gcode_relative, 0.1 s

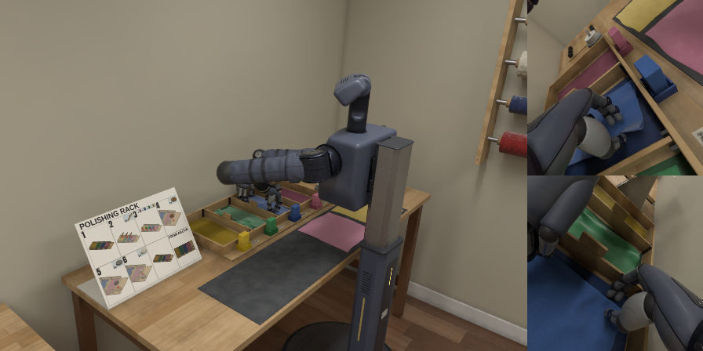R 617 -25 31, 0 0 -100, -4 100 0, 18, tips 15 30 124, 24 63 126, 7 64 126, -10 40 63, -21 39 58. L 452 -30 32, 0 0 -100, -3 100 0, 21, tips 15 -29 124, 24 -65 125, 6 -66 125, -10 -40 65, -22 -39 57. Base. Camera -798 1498 1009, 61 -70 -38, -75 -66 4

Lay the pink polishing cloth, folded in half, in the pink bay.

T1 G91 G1 X0.0 Y-0.5 Z5.6 A0.0 B0.0 C0.0 S21.1
T1 M100 (middle) 0.0 -0.9 -0.4
T1 M100 (little) -0.3 -0.1 1.6
T2 G91 G1 X-0.2 Y-0.5 Z4.3 A0.0 B0.0 C0.0 S23.2
